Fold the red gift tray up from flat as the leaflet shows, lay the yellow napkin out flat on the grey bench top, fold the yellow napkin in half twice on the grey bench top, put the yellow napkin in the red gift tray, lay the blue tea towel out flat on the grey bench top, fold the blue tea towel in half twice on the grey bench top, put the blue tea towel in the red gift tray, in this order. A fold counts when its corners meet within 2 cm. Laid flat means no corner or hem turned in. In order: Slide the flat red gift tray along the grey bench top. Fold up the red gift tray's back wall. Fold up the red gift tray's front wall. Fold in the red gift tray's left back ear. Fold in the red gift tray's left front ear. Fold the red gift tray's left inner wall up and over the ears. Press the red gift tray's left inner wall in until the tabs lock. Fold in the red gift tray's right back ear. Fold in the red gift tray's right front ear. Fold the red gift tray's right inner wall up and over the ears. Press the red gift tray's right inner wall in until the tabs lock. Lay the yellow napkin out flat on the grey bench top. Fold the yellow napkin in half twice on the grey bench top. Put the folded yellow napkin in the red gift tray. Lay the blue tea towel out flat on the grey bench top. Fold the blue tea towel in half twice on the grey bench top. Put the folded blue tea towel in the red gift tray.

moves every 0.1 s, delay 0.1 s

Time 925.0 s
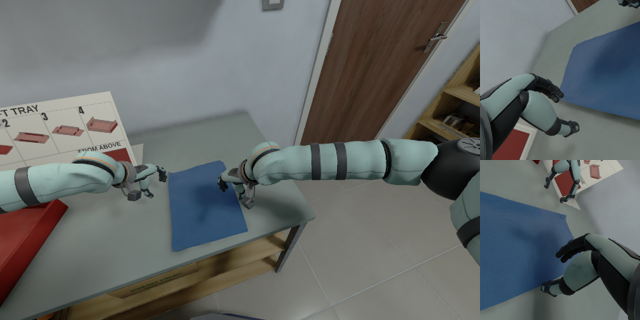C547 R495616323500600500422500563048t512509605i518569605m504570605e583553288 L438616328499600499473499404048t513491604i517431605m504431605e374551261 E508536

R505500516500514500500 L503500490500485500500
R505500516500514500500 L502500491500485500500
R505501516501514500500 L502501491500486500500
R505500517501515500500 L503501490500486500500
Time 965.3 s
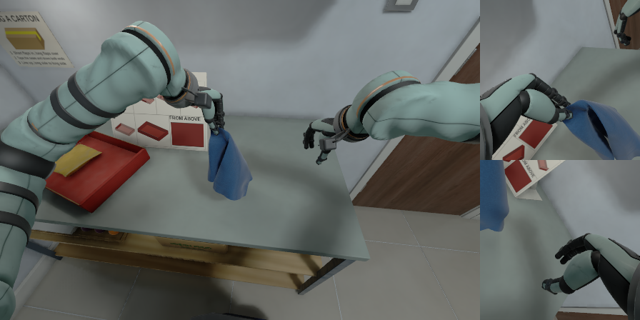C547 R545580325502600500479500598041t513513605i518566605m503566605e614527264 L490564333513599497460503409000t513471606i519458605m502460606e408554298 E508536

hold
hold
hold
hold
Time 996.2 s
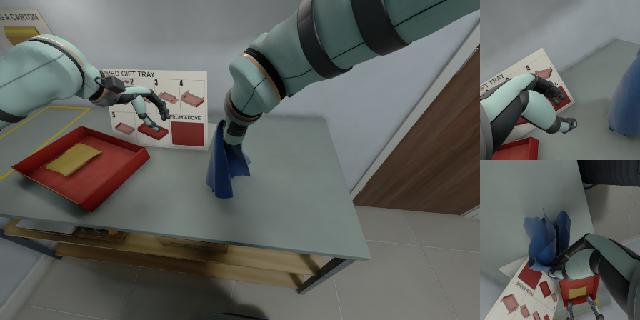C547 R495564336470537588479587456000t513532606i520541605m506541607e551485261 L453566343534594495484500401036t513485604i518437606m504437605e381544272 E508536

hold
hold
hold
hold
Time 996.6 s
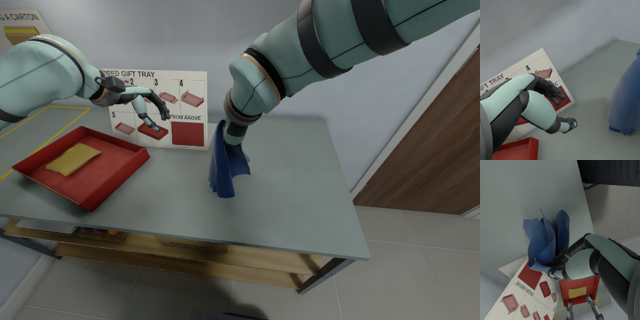C547 R495564336470537588479587456000t513532606i520541605m506541607e551485261 L453566343534594495484500401036t513485604i518437606m504437605e381544273 E508536

R502496500500499498500 L501502498500499498500
R503494500501498495500 L501505498500498496500
R504491501501497492500 L501509498500497493500
R504489501502496489500 L501512498500496491500
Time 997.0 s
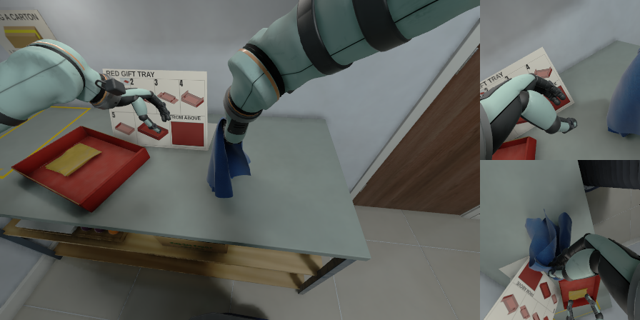C547 R496563336470538588485589456000t513532606i520541605m506541607e550485260 L454568343538592495486501401036t513485604i518437606m504437605e379546270 E508536

R504488501502496488500e499501502 L501513498500496490500
R505487501502496488500 L501513499500496490500
R506487502502496489500e501502503 L502513499500496490500
R506488502502496489500e502503504 L502513498500496490500
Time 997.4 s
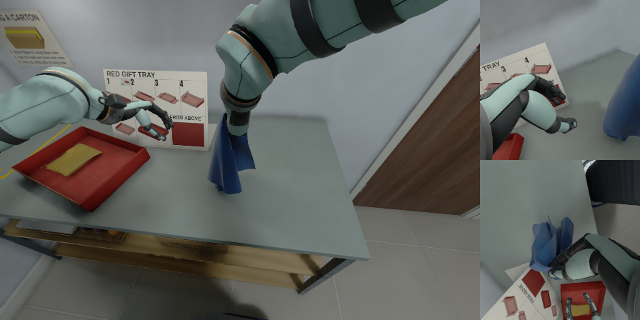C547 R498559337471541587501591458000t512532606i520541605m506541607e550485260 L454574343550587498492502400036t513485604i518437606m504437605e378548268 E508536

R506488502502496489500e501503504 L501513498500496490500
R505487502502496488500e499503504 L501513498500496490500
R505488502502496488500 L501513497500496490500
R505488502502496489500e498503504 L501513497500496490500
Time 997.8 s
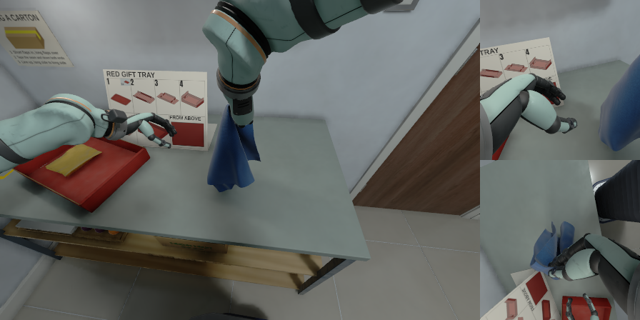C547 R500553339473544586522589461000t512532606i520541605m506541607e550485261 L455580343564577501499502400036t513485604i518437606m504437605e375552263 E508536

R506488502502496489500e500505505 L501513498500496490500
R506488502502496489500e498504504 L502514499500496490500
R505488502502496488500e497504504 L502514499500496491500
R504488502502496489500 L501512498500496491500
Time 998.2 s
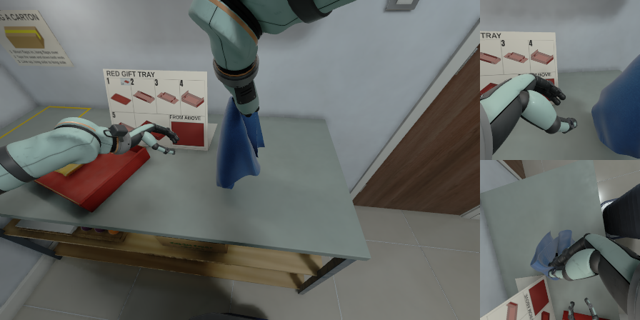C547 R502549340475546585538586465000t512532606i520541605m506541607e551486262 L455586343574567505505502400036t513485604i518437606m504437605e374556261 E508536

R504491501501497491500e496503503 L500510498500496492500
R503493499501498493500 L501507498500497494500
R502496499 L501503499
L501500499
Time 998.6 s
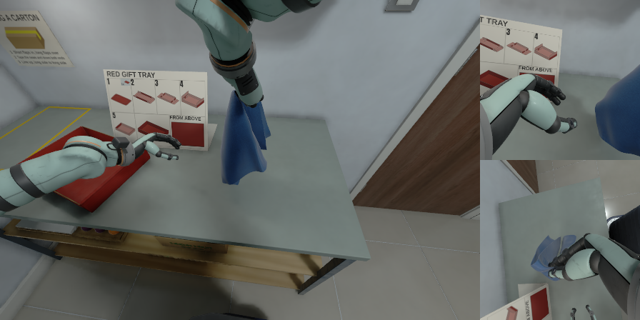C547 R503546341478548585552580468000t512532606i520541605m506541607e549487262 L455591343581557509511500401036t513485604i518437606m504437605e374563258 E508536

hold
hold
hold
hold
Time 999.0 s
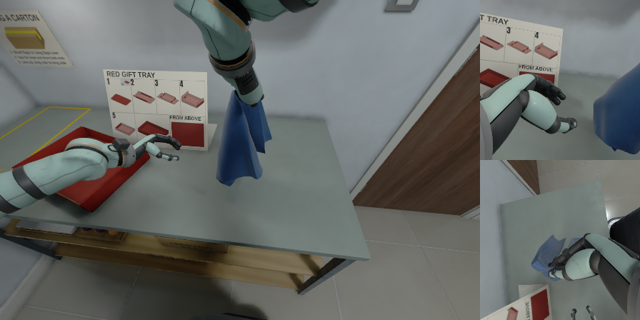C547 R503546341478548585552580468000t512532606i520541605m506541607e549487262 L455591343581558509511500401036t513485604i518437606m504437605e374563258 E508536

R502498499 L502498499
R502498499500499500500
hold
hold
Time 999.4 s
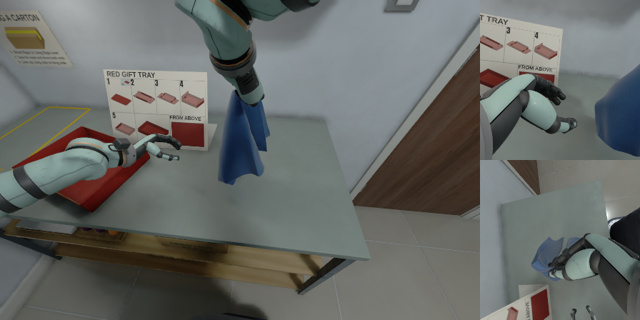C547 R503546341477548585552580469000t512532606i520541605m506541607e550487262 L456591343581558509511500401036t513485604i518437606m504437605e374564259 E508536

hold
hold
hold
hold
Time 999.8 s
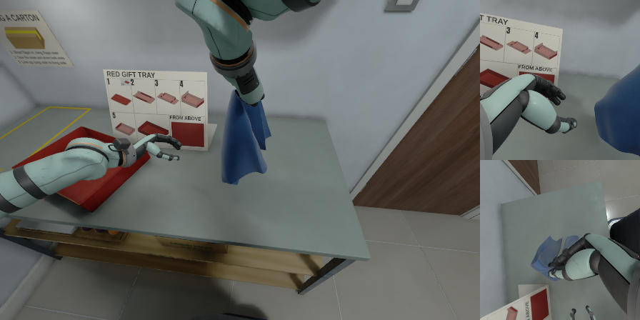C547 R503546341477548585552580469000t512532606i520541605m506541607e550487262 L456591343581558509511500401036t513485604i518437606m504437605e374564259 E508536

hold
hold
hold
hold
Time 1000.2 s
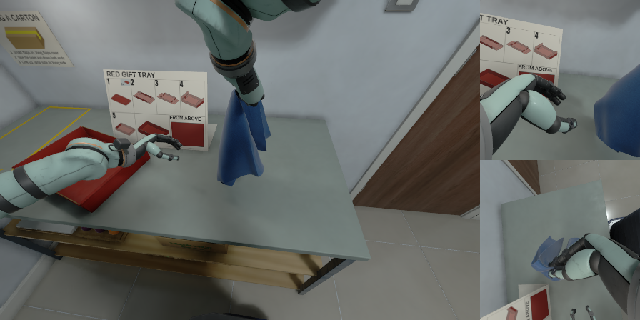C547 R503546341477548585552580469000t512532606i520541605m506541607e550487262 L456591343581558509511500401036t513485604i518437606m504437605e374564259 E508536

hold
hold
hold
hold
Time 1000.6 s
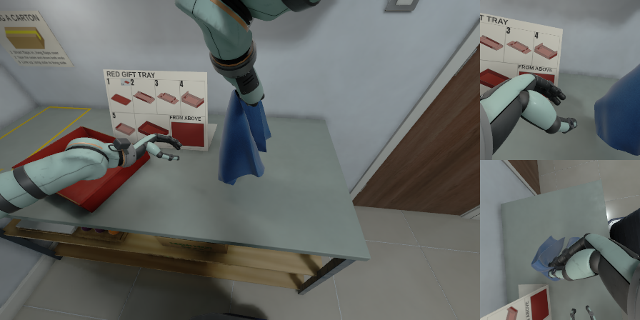C547 R503546341477548585552580469000t512532606i520541605m506541607e550487262 L456591343581558509511500401036t513485604i518437606m504437605e374564259 E508536

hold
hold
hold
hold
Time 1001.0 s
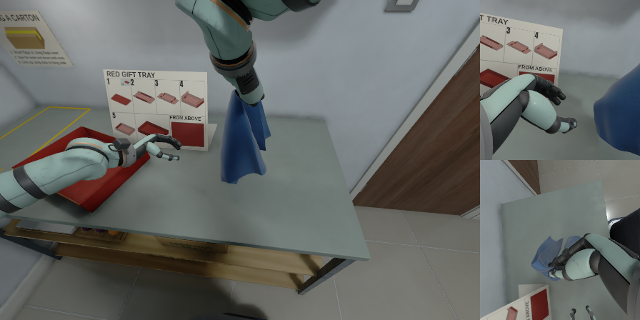C547 R503546341477548585552580469000t512532606i520541605m506541607e550487262 L456591343581558509511500401036t513485604i518437606m504437605e374564259 E508536

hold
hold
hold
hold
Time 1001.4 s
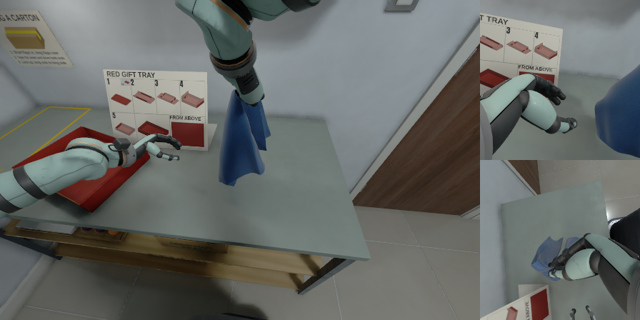C547 R503546341477548585552580469000t512532606i520541605m506541607e550487262 L456591343581558509511500401036t513485604i518437606m504437605e374564259 E508536

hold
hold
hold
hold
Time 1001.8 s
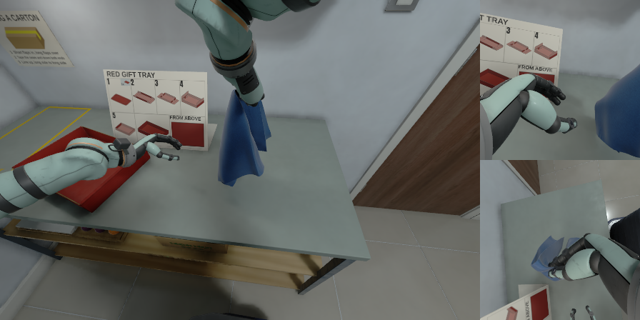C547 R503546341477548585552580469000t512532606i520541605m506541607e550487262 L456591343581558509511500401036t513485604i518437606m504437605e374564259 E508536

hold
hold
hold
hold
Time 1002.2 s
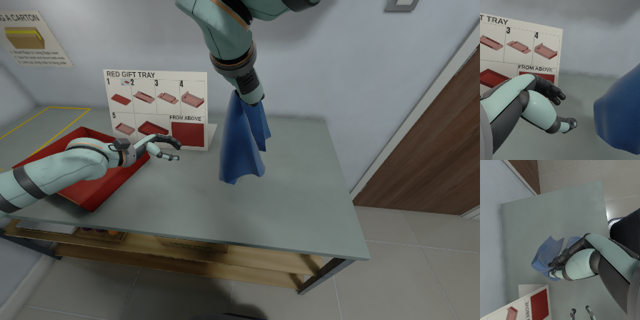C547 R503546341477548585552580469000t512532606i520541605m506541607e550487262 L456591343581558509511500401036t513485604i518437606m504437605e374564259 E508536

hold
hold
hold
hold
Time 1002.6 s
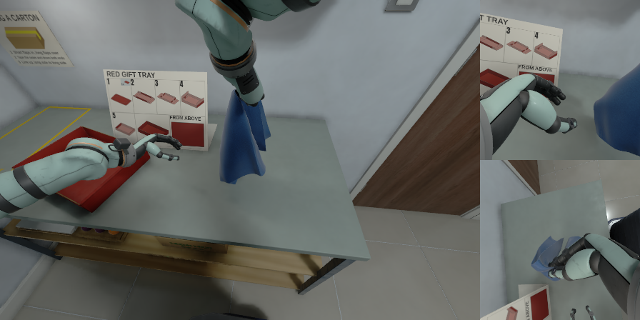C547 R503546341477548585552580469000t512532606i520541605m506541607e550487262 L456591343581558509511500401036t513485604i518437606m504437605e374564259 E508536

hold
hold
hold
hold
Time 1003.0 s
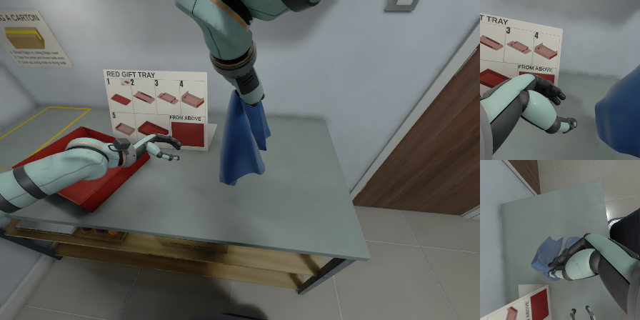C547 R503546341477548585552580469000t512532606i520541605m506541607e550487262 L456591343581558509511500401036t513485604i518437606m504437605e374564259 E508536

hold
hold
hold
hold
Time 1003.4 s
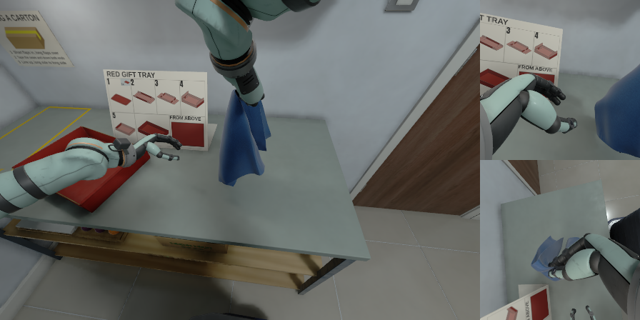C547 R503546341477548585552580469000t512532606i520541605m506541607e550487262 L456591343581558509511500401036t513485604i518437606m504437605e374564259 E508536

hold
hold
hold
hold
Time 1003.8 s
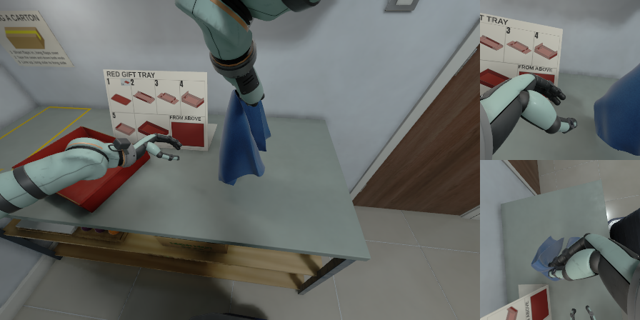C547 R503546341477548585552580469000t512532606i520541605m506541607e550487262 L456591343581558509511500401036t513485604i518437606m504437605e374564259 E508536

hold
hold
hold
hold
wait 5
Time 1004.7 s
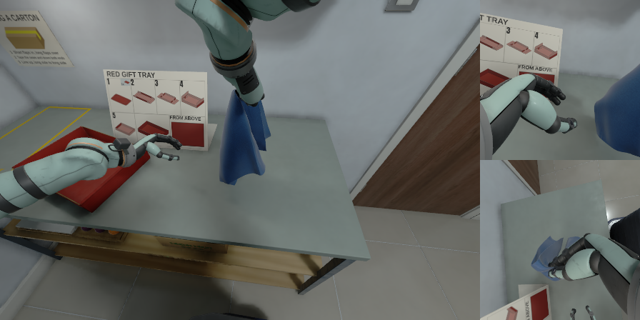C547 R503546341477548585552580469000t512532606i520541605m506541607e550487262 L456591343581558509511500401036t513485604i518437606m504437605e374564259 E508536

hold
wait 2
R502499499 L505498496504502501500t500502500i500498500m500498500
R503498500 L509497492508504501500
R504498501 L514495489511505502500
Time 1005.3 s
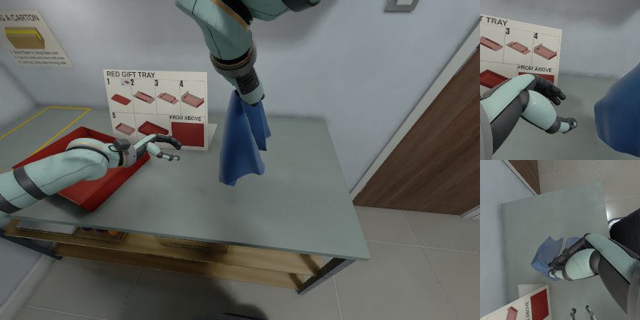C547 R504546342477548585552580469000t512532606i520541605m506541607e550487262 L457591342581558509508504400037t513486604i518436606m504436605e374565258 E508536

R505498501 L517495486514507502500
R505498502 L518494484516508502500
R504498502 L518495484516508503500
R504499502 L518496485516508503500
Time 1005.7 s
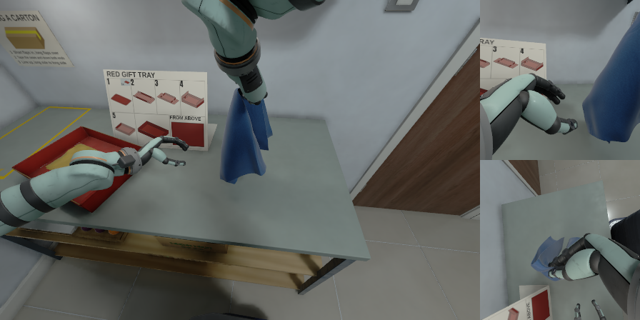C547 R505545343477548585552580469000t512532606i520541605m506541607e551487263 L464589336580558514498526403040t512487604i518435606m504435605e375574255 E508536

R505499503 L519496487516507503500
R505498503 L519497488515503504500
R505498502 L519498489515499506500
R505499502 L519499490516497507500
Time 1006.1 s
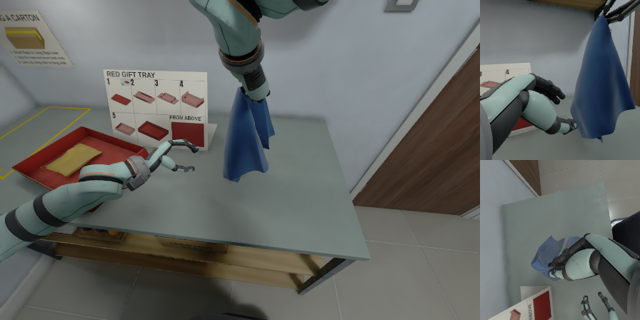C547 R507545345477548585552579469000t512532606i520541605m506541607e552488264 L471589331578559522489547413040t512487604i518435606m504435605e380587253 E508536

R505499502 L519498491516496507500
R505499502 L519499492516496508500
R504498502 L520499492516496508500
R504498503 L520498491515496507500
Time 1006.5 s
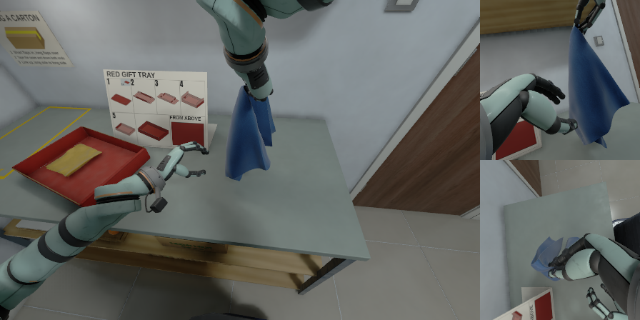C547 R508546346477548585552580469000t512532606i520541605m506541607e552488264 L478589329570560539487564424040t512487604i518435606m504435605e388600251 E508536

R505499503 L519499491515496507500e524525494
R505498502 L519500492516496507500
R504498502501500500500 L519500493516497507500
R504498501 L519499492516497507500
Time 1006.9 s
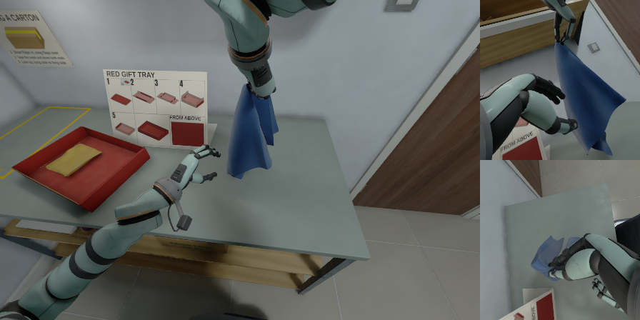C547 R510545348477548585552580469000t512532606i520541605m506541607e553489265 L487589325560554559483580443040t512487604i518435606m504435605e402614246 E508536

R504498501 L519499492515496507500
R505498502 L519499492514496508500
R505498502 L518499493513497510500
R504498501 L517500496510498513500
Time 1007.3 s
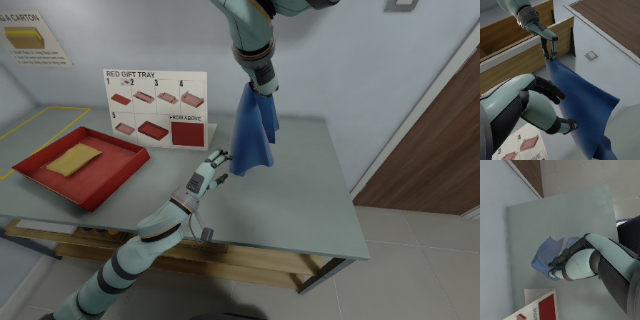C547 R511545349477548585552580469000t512532606i520541605m506541607e554489266 L495589323550546574475589461040t512487604i518435606m504435605e413621243 E508536

R503498501 L516500497507499515500
L515500498505499517500
L514500498504499517500
L514500498504500517500
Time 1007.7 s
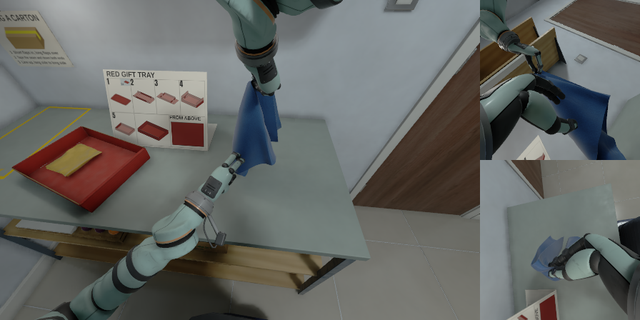C547 R512545350477548585552580469000t512532606i520541605m506541607e554489266 L501590323536548580456584470040t512487604i518435606m504435605e414619251 E508536

L515500498504500517500e502490528
L515500498505499517500
L515500498505499517500
L516501498504499518500
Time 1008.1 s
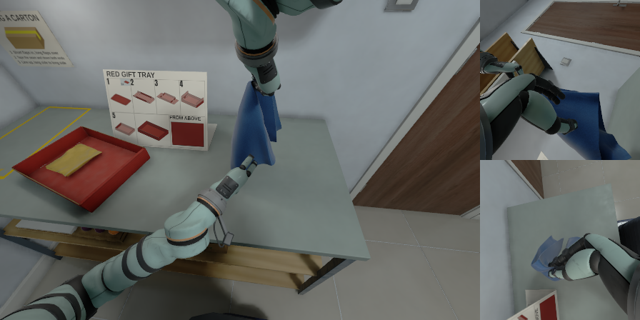C547 R512545350477548585552580469000t512532606i520541605m506541607e554489266 L506591322525549584438574475040t512487604i518435606m504435605e416617260 E508536

L516500499504499518500
L515500499505499517500
L514500498505499517500e516493520
L514500498504499517500
